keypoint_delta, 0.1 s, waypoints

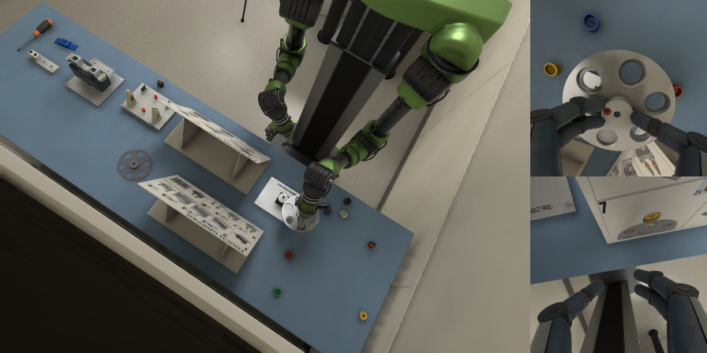R 190 1237 612, 0 100 0, -79 0 61, 41, tips 0 -29 146, 12 29 146, -12 29 146. L 266 1211 298, 0 100 -1, -21 -1 -98, 29, tips 0 23 128, 12 -24 131, -12 -23 130. Base. Camera 1328, 10 93 34, 99 -11 0

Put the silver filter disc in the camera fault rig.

R502500501494499501500499495t500499499i500499500m500499500 L453491566498501515499500486t500487493i500512495m500511495 B500501500
